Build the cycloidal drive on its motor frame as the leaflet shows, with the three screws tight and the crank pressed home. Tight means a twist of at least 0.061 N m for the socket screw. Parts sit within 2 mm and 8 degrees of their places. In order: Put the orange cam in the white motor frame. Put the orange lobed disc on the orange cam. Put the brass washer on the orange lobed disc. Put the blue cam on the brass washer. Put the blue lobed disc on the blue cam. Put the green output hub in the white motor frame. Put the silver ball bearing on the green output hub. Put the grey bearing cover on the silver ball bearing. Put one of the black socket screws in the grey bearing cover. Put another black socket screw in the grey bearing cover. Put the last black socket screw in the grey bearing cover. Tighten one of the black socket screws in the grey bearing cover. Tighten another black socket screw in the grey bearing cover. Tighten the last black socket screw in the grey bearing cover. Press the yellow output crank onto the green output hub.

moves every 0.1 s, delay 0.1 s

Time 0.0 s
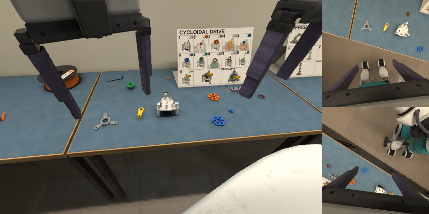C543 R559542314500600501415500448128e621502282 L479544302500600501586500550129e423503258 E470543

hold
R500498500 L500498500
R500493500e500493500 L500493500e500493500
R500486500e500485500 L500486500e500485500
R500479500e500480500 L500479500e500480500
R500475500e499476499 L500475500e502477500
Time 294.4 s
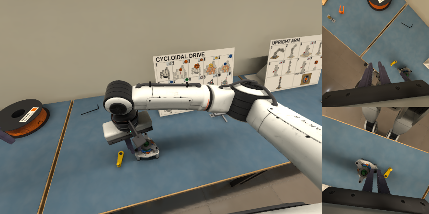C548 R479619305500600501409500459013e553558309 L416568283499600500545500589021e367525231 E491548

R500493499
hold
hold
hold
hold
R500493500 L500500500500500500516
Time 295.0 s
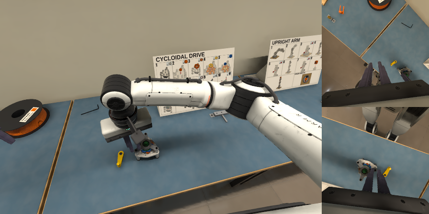C548 R478615304500600501409500459013e553557309 L416568283499600500545500589021e367525231 E491548

R500483500
R500467500e498476505
R500454500e498460508
R500444500e498448507
R500440500e499442503 L500498500e500497499
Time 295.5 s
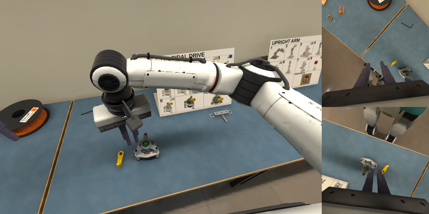C548 R478599304499600502409500459013e552547311 L416568283499600500545500589037e367525231 E491548

R502439505e501443499 L502494501e501497503
R505445513e504452496 L506494503500502500500
R511456529e510463496 L514507510500510500500
R518469543e515472496 L522525515500518500500
R522484553e516486498 L528538517500522500500
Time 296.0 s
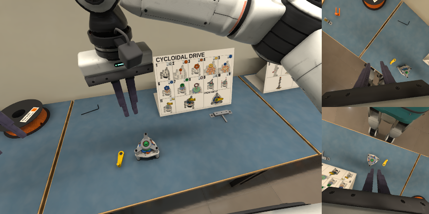C548 R482571313500600501409500459013e554520311 L420570286499600500554500584037e368524234 E491548

R523495557 L531542518500523500500
R524500558 L533544518501523500500
R525502559 L533546519501523499500
R525501560 L533547520501522499500
R524500559 L532546521501522499500
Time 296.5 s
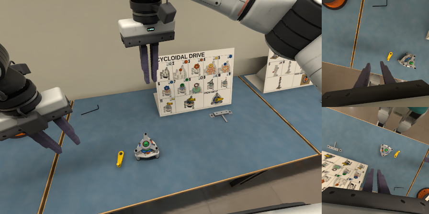C548 R495568344499600500409499459013e559518311 L437593295499600500584500554037e374528252 E491548

R524501554 L531543519501521499500
R525501549 L529541518501520500500
R532501531e502497500 L528541517501520500500
R543500506e542498502 L528542516501522499500
R547500485 L524538513501519499500
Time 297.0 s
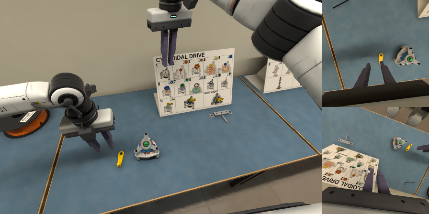C548 R510568367499600500409500459013e554518310 L453617305500600500598500518037e386539269 E491548

R542500469 L517532510501510500500
R536499459 L509526508501503500500
R537500454 L504519504
R540502452e557504479 L501512501
R541503451e554504475 L500505501
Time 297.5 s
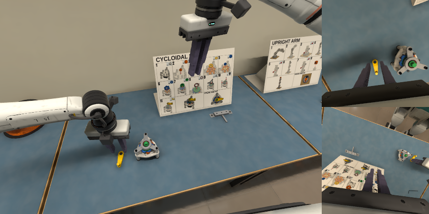C548 R533568349499600502409500459013e589520307 L459632309500600500600500504037e394547276 E491548

R541502451e550506471
R541502452e546507468
R541501453
R540500454
R537501456
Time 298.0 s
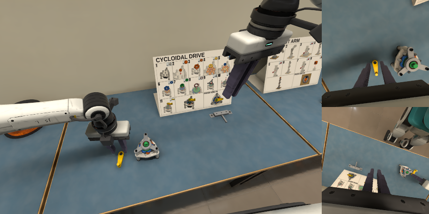C548 R555569323499600502409500459013e616524290 L459633309500600501600500504037e394548276 E491548

R530501463
R523501472
R515501482
R509501489
R504500495
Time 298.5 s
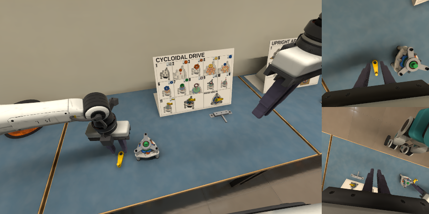C548 R568570308499600502409500459013e630528273 L459633309500600501600500504037e394548276 E491548

L500500500500501500500
hold
hold
L500505500
L499510500
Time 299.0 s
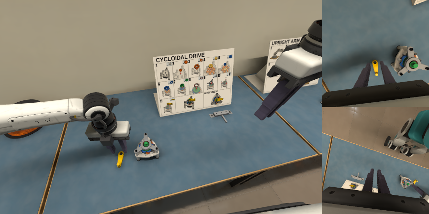C548 R569570307500600501409500459013e630528272 L459633309500600501600500503037e394548276 E491548

L499516500500501500500
L499519500
L500516500
L500510500
hold
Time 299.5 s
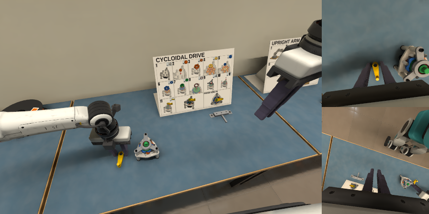C548 R569570307500600501409500459013e630528272 L459641309500600500600500502037e395552276 E491548

hold
hold
L500500500
hold
hold
L500500500500500500463
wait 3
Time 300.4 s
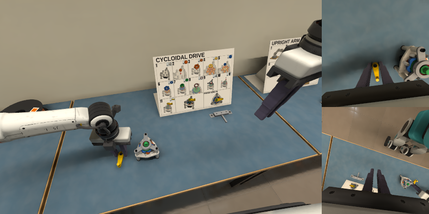C548 R569570307500600501409500459013e630528272 L459642309500600501600500502023e395552276 E491548

hold
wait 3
L500494500
L500485500
L500471500
L501459499
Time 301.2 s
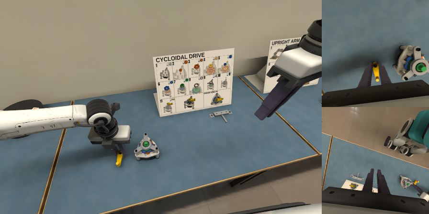C548 R569570307500600501409500459013e630528272 L459637309501600501600499502023e395551276 E491548

L503450499e496473502
L507448499499497500500e500472504
L511460500499483500500
L516476501499467500500
L520490502500459500500
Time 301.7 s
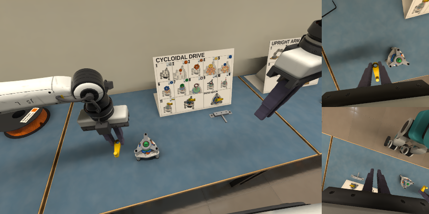C548 R569570307500600501409500459013e630528272 L463614309501600501598499520023e394539277 E491548

L523496502500458501500
L524499502500458500500
L524500502500458500500
L524501502500458500500
L524501501501458499500e519500510
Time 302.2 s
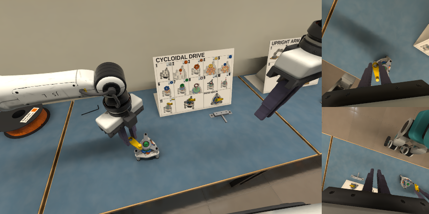C548 R569570307500600501409500459013e630528272 L476612310499600500555501584023e404539284 E491548

L521501501501460499500
L517501501500463500500
L515505501500472500500
L512508500500482500500
L507510500500491499500
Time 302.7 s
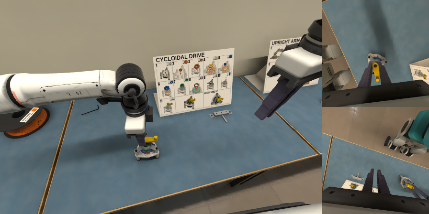C548 R569570307500600501409500459013e630528272 L486613311499600500494500600023e413540288 E491548

L503510500501497499500
hold
L500502500500500500500
hold
hold
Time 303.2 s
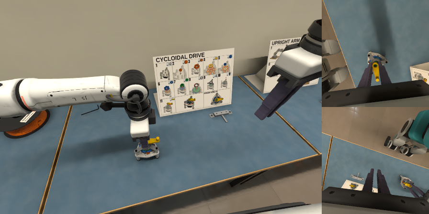C548 R569570307500600501409500459013e630528272 L487616312499600500488500599023e414543289 E491548

hold
L501501501
L502503502
hold
L500501501
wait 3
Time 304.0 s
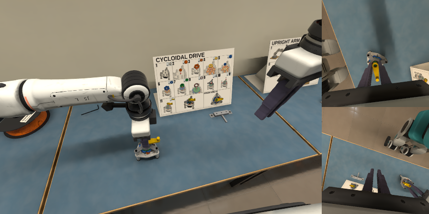C548 R569570307500600501409500459013e630528272 L487617312499600500488500599023e415543289 E491548

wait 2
L500501501500501501500
L500502501
L500502500500500500500
L500503499
L500504500
L500505500
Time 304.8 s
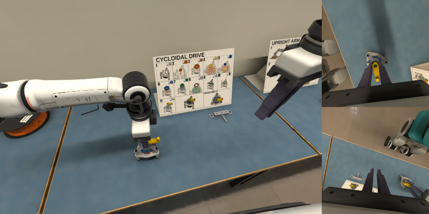C548 R569570307500600501409500459013e630528272 L487618312499600500489500599023e416543289 E491548

L500506500
L500508500
L500509500
hold
hold
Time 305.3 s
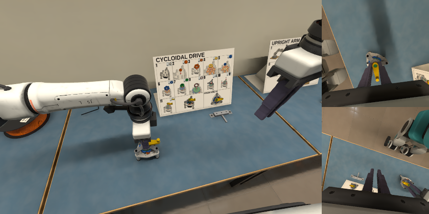C548 R569570307500600501409500459013e630528272 L487620312499600500489500599023e416545289 E491548

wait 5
L500501500
L500500500
L500499501
L500498501
hold
hold
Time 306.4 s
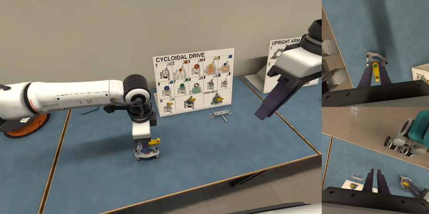C548 R569570307500600501409500459013e630528272 L487620312499600500489500599023e416544289 E491548

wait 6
L500499500500500500515
L500499500500500500507
hold
hold
hold
hold
hold
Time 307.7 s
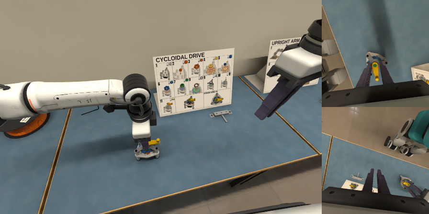C548 R569570307500600501409500459013e630528272 L487620312499600500489500599030e416544289 E491548

hold
L500498500
L501493500
L501487500
L500482499
L500483499
L500488500
